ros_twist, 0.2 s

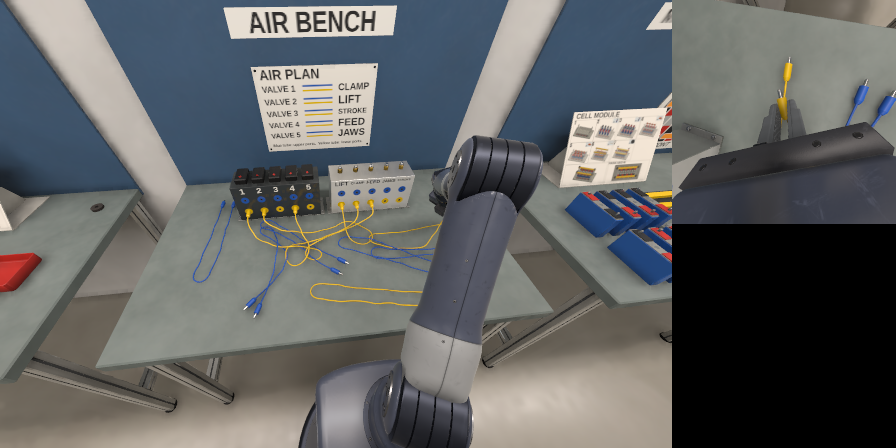R 586 -317 66, 26 -43 -86, -86 -51 -1, 12. Base. Camera 21 144 657, 69 -8 -72, -11 -99 0

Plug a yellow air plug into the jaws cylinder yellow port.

twist: {linear: {x: 0.052, y: 0.248, z: 0.016}, angular: {x: -0.03, y: 0.00, z: 1.35}}
gripper: {position: 0.000}
cmd_vel: {linear: {x: 0.000, y: 0.000}, angular: {z: 0.00}}
